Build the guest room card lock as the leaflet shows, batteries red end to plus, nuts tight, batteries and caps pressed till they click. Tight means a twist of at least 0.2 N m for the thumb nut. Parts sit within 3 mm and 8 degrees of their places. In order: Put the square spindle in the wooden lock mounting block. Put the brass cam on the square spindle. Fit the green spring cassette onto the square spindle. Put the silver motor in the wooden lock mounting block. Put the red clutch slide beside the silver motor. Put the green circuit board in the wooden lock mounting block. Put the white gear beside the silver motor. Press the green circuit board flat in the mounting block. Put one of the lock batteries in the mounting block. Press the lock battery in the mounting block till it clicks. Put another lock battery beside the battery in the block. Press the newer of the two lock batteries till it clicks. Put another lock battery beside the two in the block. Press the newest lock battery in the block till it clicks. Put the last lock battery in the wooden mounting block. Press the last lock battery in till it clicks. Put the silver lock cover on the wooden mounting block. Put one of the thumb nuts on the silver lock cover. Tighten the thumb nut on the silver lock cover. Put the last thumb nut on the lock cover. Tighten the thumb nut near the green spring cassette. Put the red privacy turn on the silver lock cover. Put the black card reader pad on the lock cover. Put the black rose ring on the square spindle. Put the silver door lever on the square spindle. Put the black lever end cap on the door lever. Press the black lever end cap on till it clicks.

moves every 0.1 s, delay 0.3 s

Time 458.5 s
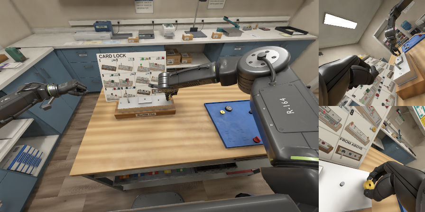C549 R514617368499600500546500589019t512523604i520554605m505554605r492535547l482535543e565541312 L409598358559573534433568470000t529446585i517465554m504466554r492468549l481468546e382564268 E495548

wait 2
Rt502509498i499496499m500497499r500501500
Rt501502500i500499500m500499500r500501500
Rt500499500i500501500m500501500r500499500
Rt500499500i500501500m500501500r500499500
Rt500498500i500502500m500502500
Rt500498500i500503500m500503500
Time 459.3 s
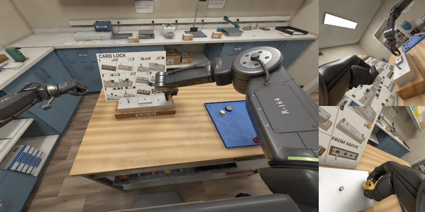C549 R514616368500600500554500584022t512521605i520555605m505555605r492535547l482535543e562541312 L409598358559573534433568470000t529446585i517465554m504466554r492468549l481468546e382564268 E495548

Rt501494500i500508500m500507500r500500502l500500501
Rt501495500m500507500r500499505l500499504
hold
Rr500500502l500499502
Rr500500502l501498503
Rr500500503l500499503
R501500499500496500500r500500502l500500501
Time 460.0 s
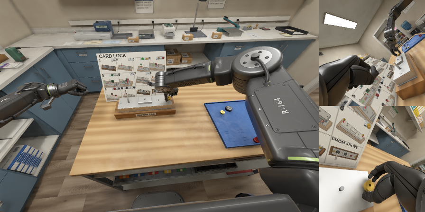C549 R514616368500600500554500584035t512515605i520563606m505562605r492534550l482534545e562541312 L409598358559573534433568470000t529446585i517465554m504466554r492468549l481468546e382564268 E495548

R501499499500486500500r500500502l500500501
R501499499500473500500l500500501
R502499499500458500500e530496493
R502500499500447500500e536496491
R502500499500441500500e537497490
R501499498500439501500e536503490
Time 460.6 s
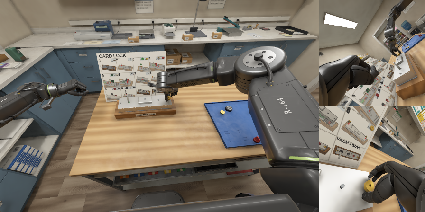C549 R514616368500600500544500590036t512515605i520564605m505563605r492534555l482532549e565541312 L409598358559573534433568470000t529446585i517465554m504466554r492468549l481468546e382564268 E495548

R502499498499439501500e533511491
R502499499499440501500e526517493
R502499500500441501500
R502498501501442502500
R501498501501442502500
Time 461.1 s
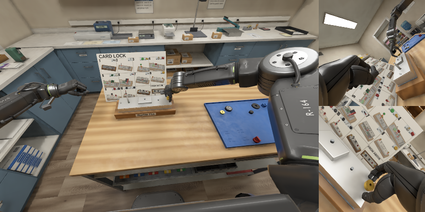C549 R514617368501600498467502595036t512515605i520564605m505563605r492534555l482533550e579541308 L409598358559573534433568470000t529446585i517465554m504466554r492468549l481468546e382564268 E495548

R501499500500440502500
R500499498500438502500
R500500497499438503500e459528513
R499499497499447502500e453515514
R499499498500460502500e456507512
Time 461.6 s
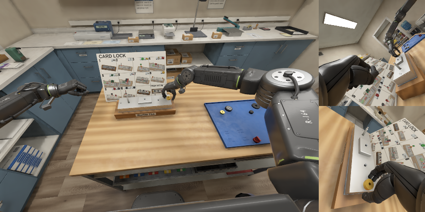C549 R515617368503600499409503541036t512515605i520564605m505564605r492534555l482533550e584554307 L409598358559573534433568470000t529446585i517465554m504466554r492468549l481468546e382564268 E495548

R499498498500476501500e469504507
hold
hold
hold
hold
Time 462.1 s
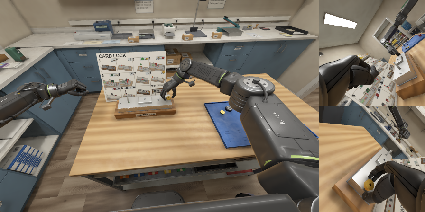C549 R514617368501600500403501474036t512515605i520564605m505564605r492534555l482533550e570561312 L409598358559573534433568470000t529446585i517465554m504466554r492468549l481468546e382564268 E495548

hold
Rt500506500i499494500m500495500
hold
Ri500494500m500495500
Rt500505500i500494500m500495500
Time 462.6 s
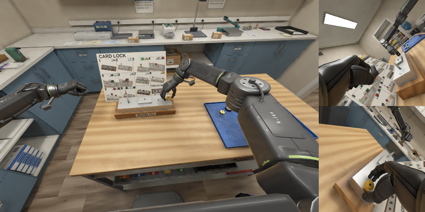C549 R514617368501600499404501471036t512515605i520563605m505563605r492534555l482533550e568561312 L409598358559573534433568470000t529446585i517465554m504466554r492468549l481468546e382564268 E495548

Rt500505500i500494500m500495500
Rt500505500i500496500m500495500
R501499499500504500500t500500499i500499500m500495500
R502500499500512500500t501506499i499495499m500498499
R503500499501523500500t501511497i499493498m500497498r500500498l500501499
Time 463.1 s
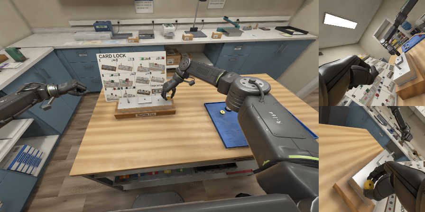C549 R514617368501600499404501471021t512522605i520555606m505555605r492534555l482533550e568561312 L409598358559573534433568470000t529446585i517465554m504466554r492468549l481468546e382564268 E495548

R503500499501534500500t501515496i499492497m500496497l501500498
R502499499501542500500t502515496i499491497m500494497r500500497l501501498e536486489
R502499499500547501500l501500498e531478490
R501499498500549501500t503513497r499500498l500500498
R501498498501549501500r499500498l500500498
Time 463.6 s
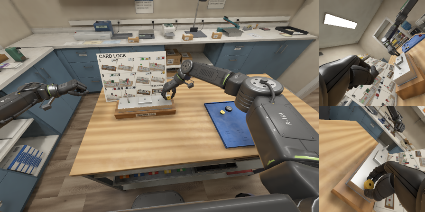C549 R514617368502600500400502497019t512523604i521555606m505555605r492534553l482533548e575560311 L409598358559573534433568470000t529446585i517465554m504466554r492468549l481468546e382564268 E495548

R501498498501548501500
R501499497501548501500t503513496r500500498l500500498e493461499
R500499497500548501500e491476500
R500499498500548501500r500501498l500501498e490489502
R500499499501548501500e487497504
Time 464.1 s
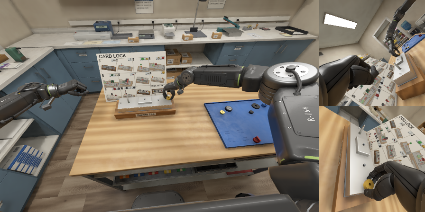C549 R514617368502600499420502560019t512523605i521555606m505554605r491534550l482533545e584548307 L409598358559573534433568470000t529446585i517465554m504466554r492468549l481468546e382564268 E495548

R500498499502549501500e482499507
R500498499502549500500e476501509
R500498499501549500500t505513496i497490497r500501499l500501499e471502510
R500499499501549500500e467503510
R500498498501549500500e461500510
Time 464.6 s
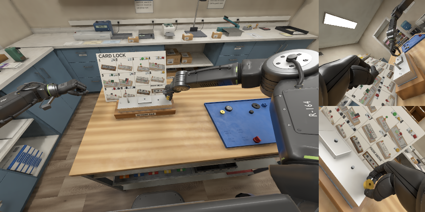C549 R514617368500600499475501597019t511524604i521555606m505554605r491535548l482534543e579541308 L409597358559573534433568470000t529446585i517465554m504466554r492468549l481468546e382564268 E495548

R500498498500545499500e461500509
R499498498500537499500m500496499r500501499e465499506
R499498498500525499500e473498504
R500498498500514500500e483498502
hold
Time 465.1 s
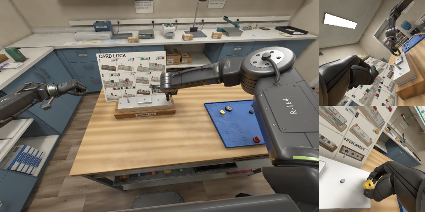C549 R514617368499600500539500592019t512522604i520554606m505554604r492536547l482535543e568541311 L409598358559573534433568470000t529446585i517465554m504466554r492468549l481468546e382565268 E495548

hold
hold
Rt503512497i499493498m500496499
Rt501504499i500497499m500499499
Rt500499500i500501500m500501500
Rt500499500i500501500m500501500
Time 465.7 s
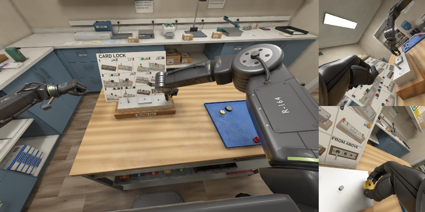C549 R514617368500600500554500584020t512522604i520555606m505554605r492536547l482535542e561540312 L409598358559573534433568470000t529446585i517465554m504466554r492468549l481468546e382564268 E495548

Rt500498500i500502500m500502500
Rt501498500i500502500m500502500
Rt501495500i500506500m500505500r500500501l500500501
Rt501495500i500507500m500507500r500499504l500499503
Rt500496500i500505500r500499503l501497503
Rr500498505l500499503
Rr500500503l501498503
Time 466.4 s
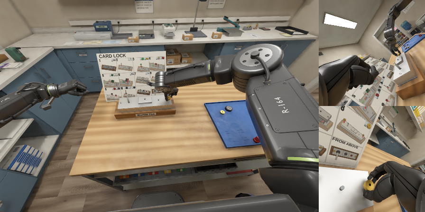C549 R514616368500600500554500584027t512519604i520559606m505558605r492536547l482535543e561540312 L409598358559573534433568470000t529446585i517465554m504466554r492468549l481468546e382564268 E495548

Rr500501503
R501499499500499500500r500500502l501499502
R501500500500490500500
R501500500500478500500l500500501
R501500499500462500500r500500501
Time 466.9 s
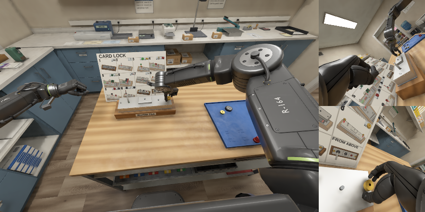C549 R514616368500600500554500584036t512515604i520564606m505564605r492535553l482532547e561540312 L409598358559573534433568470000t529446585i517465554m504466554r492468549l481468546e382564268 E495548

R502500499500450500500r500500501l500500501e536497492
R502500498500442500500e543504490
R502499498500439501500r500499501l500501501e542509489
R502499498500438501500e536510490
R502499498500439501500
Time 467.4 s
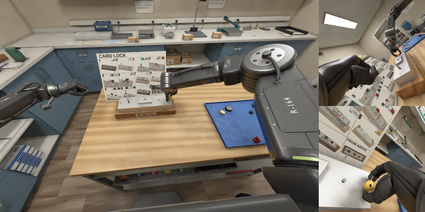C549 R514617368500600499523501597036t512515604i520564606m505564605r492535555l482532549e569539311 L409598358559573534433568470000t529446585i517465554m504466554r492468549l481468546e382564268 E495548

R502498500500441501500
R501498501501444501500
R501497502501444502500
R501498501500442502500e496545505
R501498499499439502500e481542509
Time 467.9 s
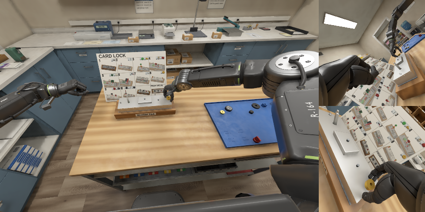C549 R514617367502600498442503581036t512515604i520564606m505564605r492534556l482533550e582542307 L409598358559573534433568470000t529446585i517465554m504466554r492468549l481468546e382564268 E495548

R500499498499438503500e465534513
R499499497500443503500
R499499498500455502500
R499499498500469501500
hold
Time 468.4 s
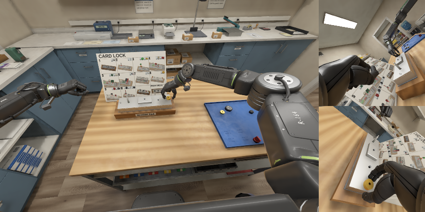C549 R514616368503600499401503514036t512515604i520564606m505564605r492534556l482533550e580557309 L409597358559573534433568470000t529446585i517465554m504466554r492468549l481468546e382564268 E495548

R501499498
hold
hold
hold
Rt500503500i500496499m500497500
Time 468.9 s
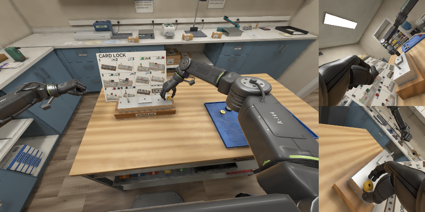C549 R514616368501600500404501471036t512515604i520564606m505564605r492534556l482533550e569561312 L409597358559573534433568470000t529446585i517465554m504466554r492468549l481468546e382564268 E495548

Rt500505500i500494499m500495500
Ri500494500
Rt500504500i500496500m500495500
Rt500504500i500496500m500495500
Rt500504500i500495500m500495500
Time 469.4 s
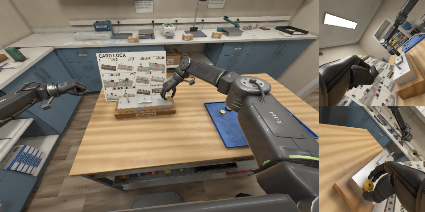C549 R514616368501600500404501471029t513518604i520559605m505560605r492534556l482533550e568561312 L409597358559573534433568470000t529446585i517465554m504466554r492468549l481468546e382564268 E495548

Rt500504500m500495500
Rt500499500i500501500m500495500
Rt500505499i499498499m500498499
Rt501511497i499495498m500497498r500500498l500500498
R502500499500501500500
R502499498500509500500r500500497l501500498
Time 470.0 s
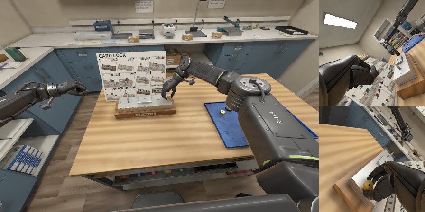C549 R514616368501600500404501471021t513521605i520555606m505554606r492534556l482533550e568561312 L409597358559573534433568470000t529446585i517465554m504466554r492468549l481468546e382564268 E495548

R501499498500519500500m500495498l501500498
R502499498500531500500i499495499r500500498e531492492
R501499498501539500500t501510498i499494499r500500498l500500498e535487489
R501499498501545501500t502511497r500500498l500500498e533481490
R501499498501548501500t502512497i499493498m500494498r500500498
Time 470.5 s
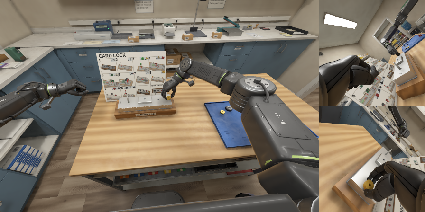C549 R514616368502600500402501479019t512523604i520555605m505554605r492534553l483533547e571561311 L409597358559573534433568470000t529446585i517465554m504466554r492468549l481468546e382564268 E495548

R501499499500548501500t502513497r500500498l500500498
R500499499500548501500r500500498l500501498
R500499498500548501500r500501498
R500500498501548501500e491469500
R500500498501548501500e490484502
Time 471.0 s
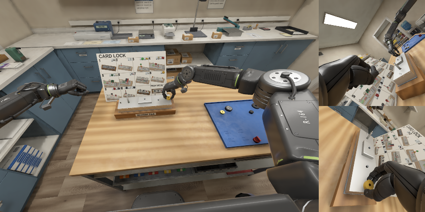C549 R514616368502600499410502544019t512523604i520554605m505554605r492533549l482533544e583553308 L409598358559573534433568470000t529446585i517465554m504466554r492468549l481468546e382564268 E495548

R500499499501548501500
R501499499501549501500t504513496m500493497r499501499l500501500
R501499499501549501500
R500499499501549500500e473501509
R500498499501549500500e468501510
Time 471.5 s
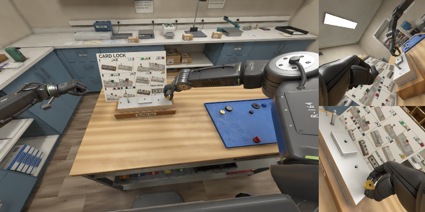C549 R514617368501600498457502590019t511523604i520554605m505554605r492534548l482534543e581542307 L409598358559573534433568470000t529446585i517465554m504466554r492468549l481468546e382564268 E495548

R500499499501549499500e461498510
R501499499501548499500e459499510
R501499499500540499500e464500508
R501499499500531499500e471500505
Re480500503
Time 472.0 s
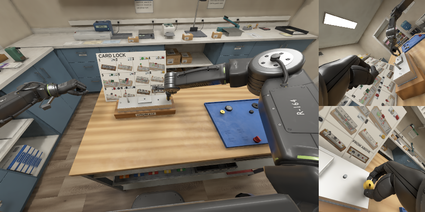C549 R514616368499600500523501597019t512523604i520554605m505554605r491535547l482535543e572542310 L409597358559573534433568470000t529446585i517465554m504466554r492468549l481468546e382564268 E495548

R501499499500509500500
hold
hold
hold
Rt503511498i499495499m500496499r500501500
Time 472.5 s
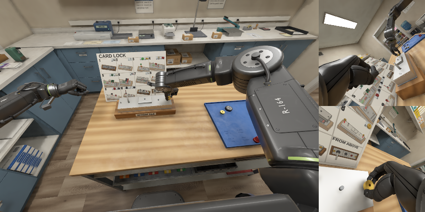C549 R514616368499600500554500584019t512522604i520554605m505554605r491535547l482535543e562541312 L409597358559573534433568470000t529446585i517465554m504466554r492468549l481468546e382564268 E495548

Rt501504500i500498500m500499500
Rt500499500i500501500m500501500r500499500
Rt500499500i500501500r500499500
Rt500498500i500502500m500502500
Rt500498500i500503500m500502500
Rt501495500i500506500m500507500r500500501l500499501
Rt501495500i500507500m500507500r500500503l500499503
Rr500499503
Rr500499505l501498503
Rl501498503
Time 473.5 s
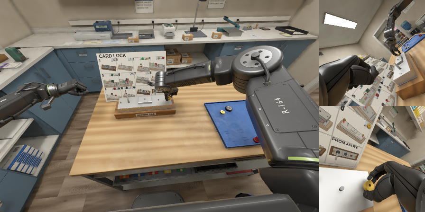C549 R514616368500600500554500584025t512519605i520557605m505557605r491535548l482535543e562541312 L409598358559573534433568470000t529446585i517465554m504466554r492468549l481468546e382564268 E495548

Rr500500503
Rr500500502
R501500499l500500501
R501501498500499500500r500500501
R501501498500489500500
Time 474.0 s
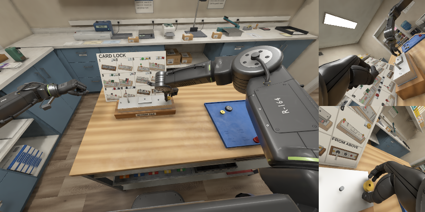C549 R514616368500600500554500584036t512515605i520563605m505563605r492534554l482532549e562541312 L409597358559573534433568470000t529446585i517465554m504466554r492468549l481468546e382564268 E495548

R502500498500476500500l500501501
R502499499500460500500e529496494
R502499499500449500500e536496491
R502499499500442500500e537497490
R501499499500439500500e538505490
R501499499499439501500e534511491
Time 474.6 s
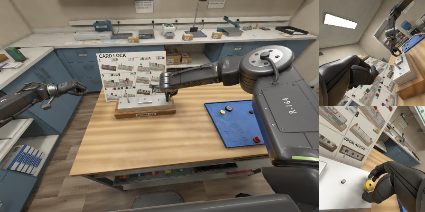C549 R514617368500600499529501596036t512515605i520563605m505563605r492534555l482533550e567540311 L409597358559573534433568470000t529446585i517465554m504466554r492468549l481468546e382564268 E495548

R501499498499440501500
R502499499500442501500
R501497501501444502500
R501497501501444502500
R501497501500441502500
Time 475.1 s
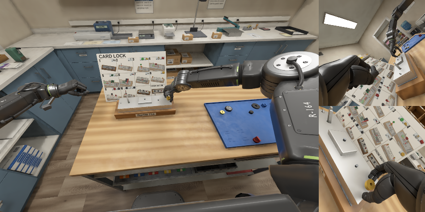C549 R514618367502600497448503585036t512515605i520563605m505563605r492534555l482533550e580542308 L409598358559573534433568470000t529446585i517465554m504466554r492468549l481468546e382564268 E495548

R500498499500439502500
R500499498499437503500e463532513
R499499497499444503500e455520514
R500499497500455502500e456511513
R500498498500471501500
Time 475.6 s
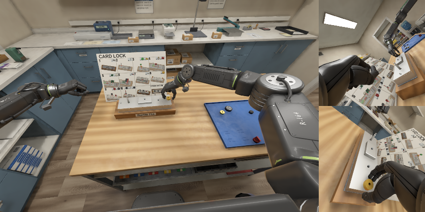C549 R514617368503600499405503530036t512515605i520563605m505563605r492534555l482533550e582556308 L409598358559573534433568470000t529446585i517465554m504466554r492468549l481468546e382564268 E495548

hold
hold
hold
hold
hold
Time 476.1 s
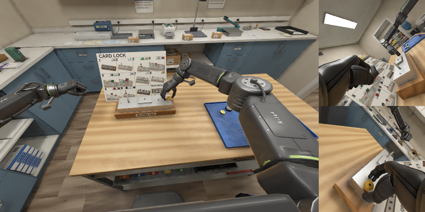C549 R514616368501600500404501471036t512515605i520563605m505563605r492534555l482533550e569561312 L409597358559573534433568470000t529446585i517465554m504466554r492468549l481468546e382564268 E495548

Rt500504500i499496500m500497500
Rt500506500i499495500m500495500
R501500498i500495500m500495500
Rt500505500i500495500m500495500
Rt500505500i500495500m500495500
Rt500505500i500495500m500495500
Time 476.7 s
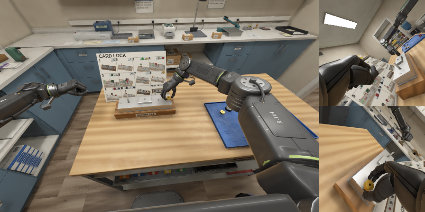C549 R514616368501600500404501471028t513519605i520560605m505560605r492534555l482533550e568561312 L409597358559573534433568470000t529446585i517465554m504466554r492468549l481468546e382564268 E495548

Rt500501500i500499500m500499500
Rt501506498i500497499m500498499
Rt501511497i499495498m500496498r500500498l500500498
Rt501514496i499493498m500494498
R501499498500502500500r500500497l501500498
R501499498500509500500t502513496i499492498m499493497l501500498
R501499498500519500500r500500498
R501499498501532500500r500500498l500500498
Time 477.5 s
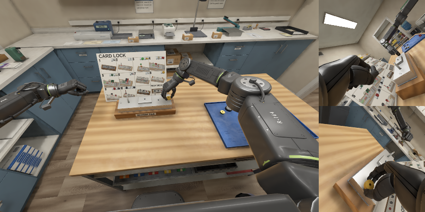C549 R514617368501600500404501471020t512523604i520556605m506556605r492534554l482533549e568561312 L409597358559573534433568470000t529446585i517465554m504466554r492468549l481468546e382564268 E495548

R501499499501541501500e535487490
R502499499501546501500t502514496m500494498r500500498l500500498e533480490
R501499499500548501500
R501499499500548501500r500501498l500501498
R501499499500548501500
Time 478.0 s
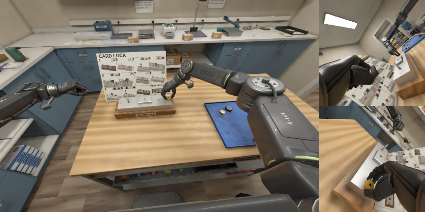C549 R514617368502600500400502500019t513523604i520555605m505555605r492533551l482533546e577559310 L409598358559573534433568470000t529446585i517465554m504466554r492468549l481468546e382564268 E495548

R501499498501548501500e497463498
R501499498501548501500e493473500
R500499498500548501500r500501499l500501499e490485502
R500499498501548501500
R500498499501549501500
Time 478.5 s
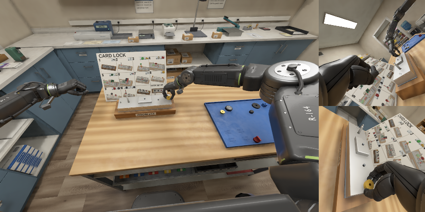C549 R514616368502600499418502557019t513523604i521555605m505555605r492534548l482534544e583545307 L409597358559573534433568470000t529446585i517465554m504466554r492468549l481468546e382564268 E495548

R501498499502549500500
R500499499501549500500t502513497r500501499e472501510
R500499499501549500500e466501511
R500499499500549500500e461500511
R501499499500547499500e460500509
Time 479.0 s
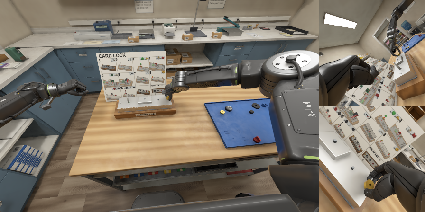C549 R514616368500600499477501597019t512524604i521555605m505555605r492535548l482535543e579542308 L409597358559573534433568470000t529446585i517465554m504466554r492468549l481468546e382564268 E495548

R501499499500539499500e465500507
R501499498500529499500e471498504
R501499498500518499500e481498502
hold
hold
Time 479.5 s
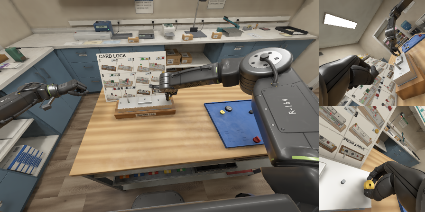C549 R514617368499600500541501591019t512523605i520554605m505555605r492536547l482535543e566542312 L409598358559573534433568470000t529446585i517465554m504466554r492468549l481468546e382564268 E495548

R501499498500501500500
hold
Ri498493498m500495498
Rt501506498i499497499m500497499
Rt500499500i500499500m500499500
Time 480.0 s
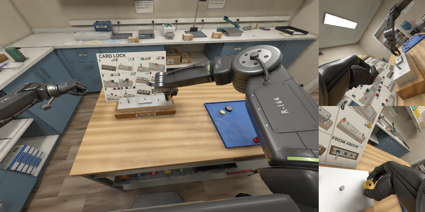C549 R514617368500600500554500584019t512523605i520555605m505555605r492536547l482535543e561541312 L409598358559573534433568470000t529446585i517465554m504466554r492468549l481468546e382564268 E495548

Ri500501500m500501500
Rt500498500i500501500m500502500
R501499499t500498500i500502500m500502500
Rt500497500i500503500m500503500
Rt500494500i500507500m500507500r500499501l500498502
Rm500506500r500498505l500498504
Ri500504500r500499504l500499503
Rr500499503l500501504
Rr500500502l501500504
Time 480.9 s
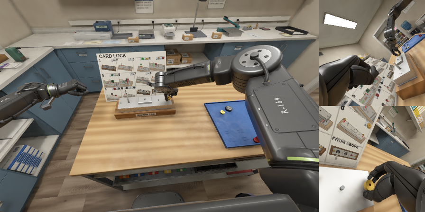C549 R514617368500600500554500584029t512519605i521560606m505560605r492536547l482534543e561541312 L409598358559573534433568470000t529446585i517465554m504466554r492468549l481468546e382564268 E495548

Ri499500500
Rr500500502
R502499499
R502500499500493500500r500500502
R502500499500481500500
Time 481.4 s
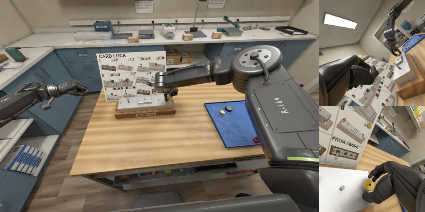C549 R514617368500600500554500584037t512515604i520564606m505564605r492534553l482533550e561541312 L409598358559573534433568470000t529446585i517465554m504466554r492468549l481468546e382564268 E495548

R502500499500466500500r500500502
R502500499500453500500e533496493
R501499498500444500500e538497490
R501499498499440501500e541506489
R501499498499439501500m501500500
R501498499499439501500
